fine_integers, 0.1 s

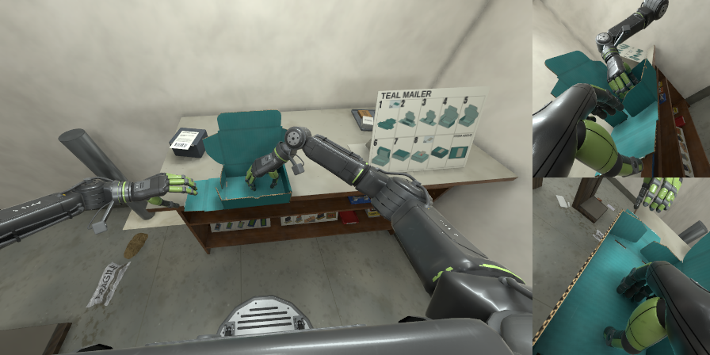R 507 -21 837, 0 1 -100, -4 100 1, 51, tips 15 15 124, 21 80 125, 4 82 125, -13 83 122, -28 85 109. L 449 239 869, 20 -55 -81, -16 80 -58, 73, tips 15 -4 125, 21 -91 126, 4 -93 125, -13 -94 122, -27 -89 109. Base. Head -4 49. Camera 98 -3 1351, 66 -5 -75, -7 -100 0
50702,-2143,83689,-626,31394,129,5071,1546,1541,12351,2117,8013,12513,411,8211,12479,-1278,8340,12156,-2781,8522,10935,44868,23864,86862,-3263,28407,-8980,7318,1492,-427,12491,2057,-9144,12619,376,-9346,12538,-1254,-9391,12167,-2740,-8933,10915,0,0,0,-687,8501

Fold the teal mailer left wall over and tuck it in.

50563,-2394,82596,-638,31428,-2,5526,1552,1199,12394,2123,8214,12548,413,8210,12486,-1275,8346,12152,-2774,8478,10928,45710,22032,86667,-2717,28036,-8133,5582,1491,-1478,12486,2113,-8343,12574,376,-8125,12538,-1254,-8169,12167,-2732,-7777,10872,-6,0,0,-692,8500
